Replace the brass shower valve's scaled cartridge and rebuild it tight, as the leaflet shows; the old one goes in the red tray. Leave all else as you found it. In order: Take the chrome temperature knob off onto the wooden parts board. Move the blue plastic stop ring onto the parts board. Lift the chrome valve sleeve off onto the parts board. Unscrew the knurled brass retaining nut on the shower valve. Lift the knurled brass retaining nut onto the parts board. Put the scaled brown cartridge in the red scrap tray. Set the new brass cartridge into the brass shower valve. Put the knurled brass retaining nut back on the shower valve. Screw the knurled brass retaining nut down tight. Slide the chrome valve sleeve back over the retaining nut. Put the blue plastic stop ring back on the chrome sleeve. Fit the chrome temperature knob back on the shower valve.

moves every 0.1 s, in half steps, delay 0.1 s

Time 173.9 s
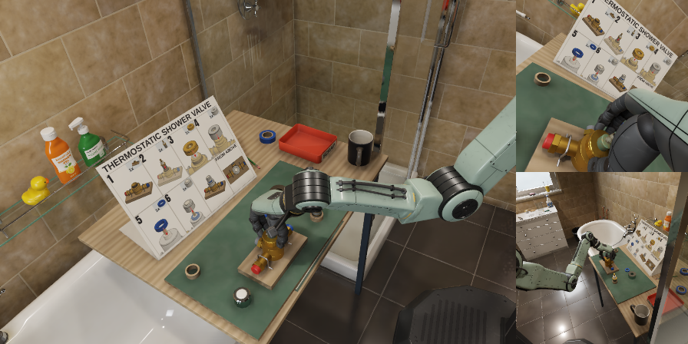C540 R490692415501600500433501574040t517526648i531584650m508585650r486551567e593660410

R503500503498426499500t503535490i498484496
R503500503498428499500
R501500502500428500500
R501500502500428500500
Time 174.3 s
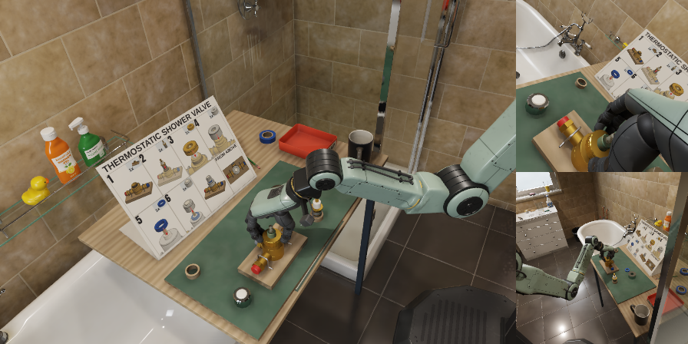C540 R490692414501600501404501527040t517526648i532584650m508586650r486551567e600665416

R501500504498430499500t504536489
R501500504498430499500
R501500504498430499500
R499500504498430499500
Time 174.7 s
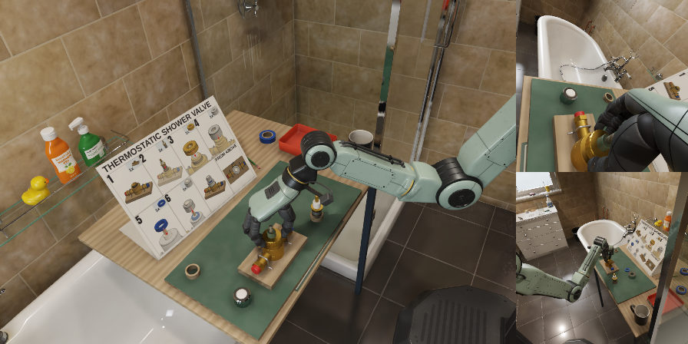C540 R490692414501600502404501473040t517526648i532584650m508585650r486551567e600665423

R499500504498428499500
R499500504498426499500
R497500503498424499500t504536489i497483495
R498500501499422498500
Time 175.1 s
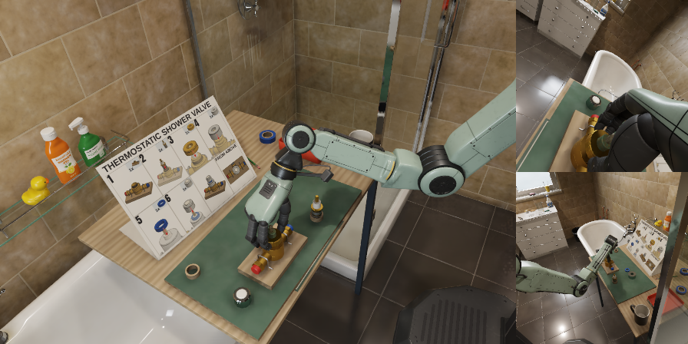C540 R491692414500600501433501426040t518526648i532584650m508585650r486551567e591659428

R498500501501422498500
R498500501500426500500
R498498501498434499500
R498498501499446498500
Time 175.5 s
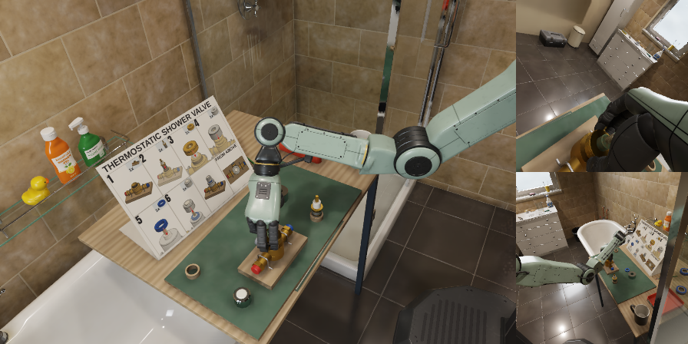C540 R491692414499600501484501401040t519525648i531584650m508585650r486551567e577647432

R498500501501462498500
R498500499500476500500
R498498499t504536489
hold
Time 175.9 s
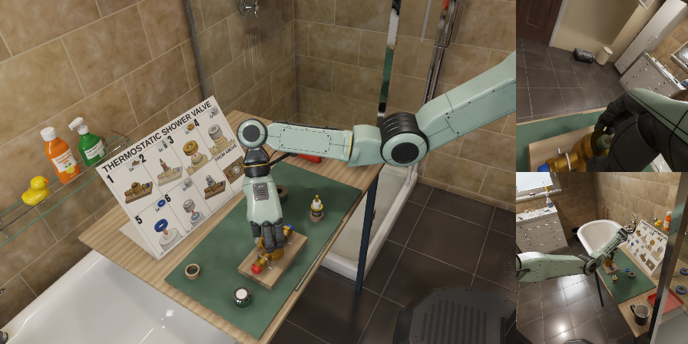C540 R491692414499600501510501400040t519525648i531584650m508585650r486551567e569637433

hold
Rt502526494i498487497m500487496
Rt500508499i499496499m500496499
Rt500499500i500501500m500501500
hold
Ri500501500m500501500
Rt499500500i500501500m500501500
Rt500498500i500503500m500503500
Rt499495500i500506500m500506500r500498504
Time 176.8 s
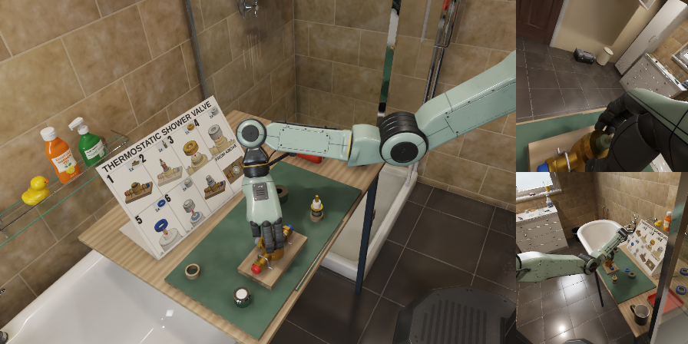C540 R491692414499600501510501400045t520523649i531586650m508587650r486551567e568637433

Rm500504500r501497507
Rt500499500i500502500r501497508
R500500500500502500500r500499507
R500500500500512500500t500502500r500500505
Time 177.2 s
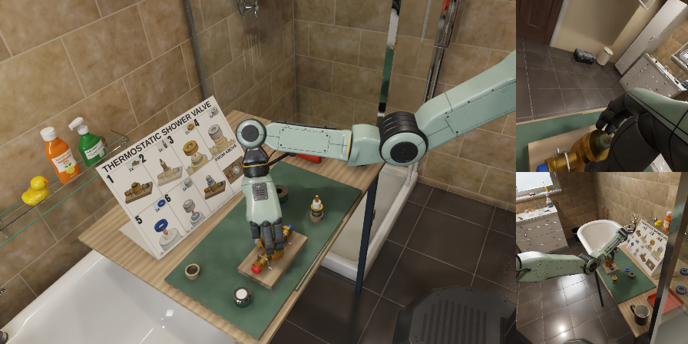C540 R491692414499600500509501400054t519519649i531592650m508592650r487548574e568637433

R500500500500526500500
R502500501500546500500r500500502
R502500501500562500500
R502502501500574500500
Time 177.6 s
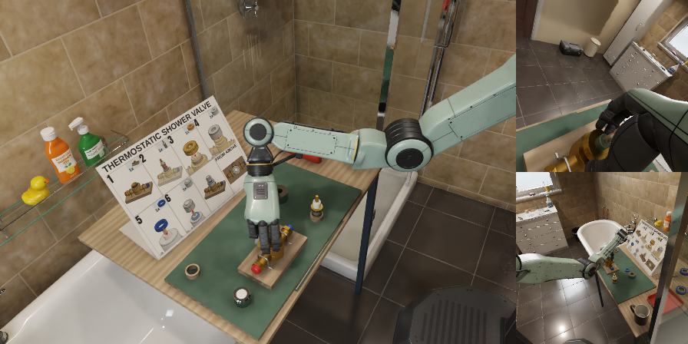C540 R491691414500600501489501401052t519520649i531591650m508592650r486548579e574643433

R500500500500580500500
R501500498500578500500
R501500498499576502500
R500502500501574502500
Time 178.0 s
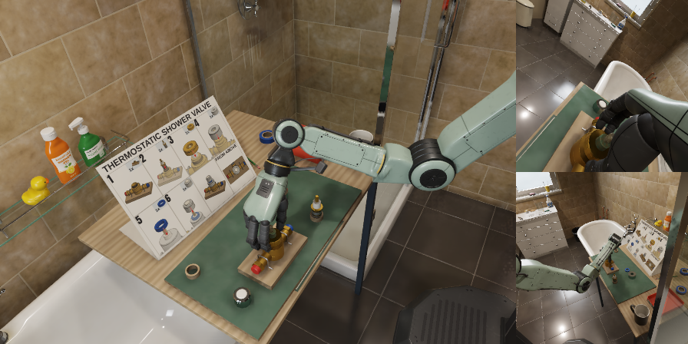C540 R490691414501600501435501424052t519520649i531591650m508592650r486548580e588657430

R500502500502574501500
R501500498500572500500
R501500498502570501500
R500502500502570501500
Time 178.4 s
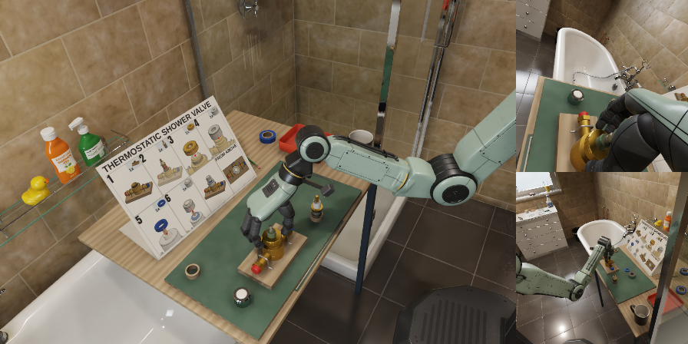C540 R490691414501600499404501471052t519520649i531591650m508592650r486548580e599664424

R500502500502570501500
R501500498502568501500
R499500498502568499500
R499500498502570499500
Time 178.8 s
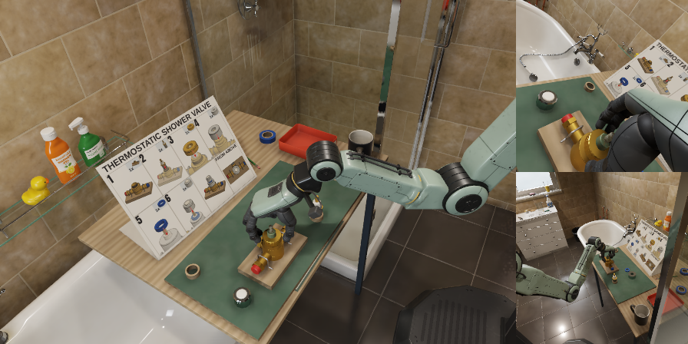C540 R490692415500600499403501524052t519520649i531591650m508592650r486548580e601665418

R501500498502572499500
R500500500502576499500
R498498499502578499500
R501500498502580499500
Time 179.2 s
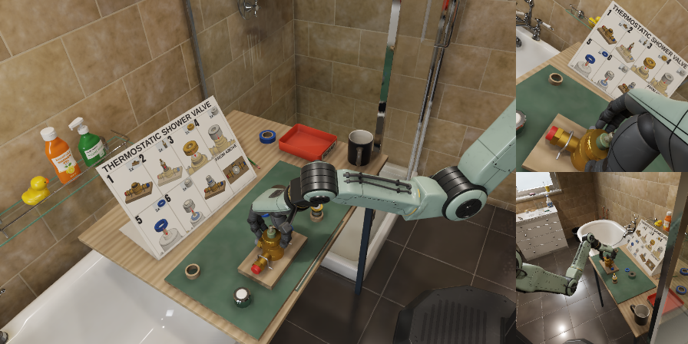C540 R490692415500600499430501572052t519520649i531591650m508592650r486548580e595661411

R501500498502576499500
R499498498501570498500
R500498500501556498500
R500498500501538496500
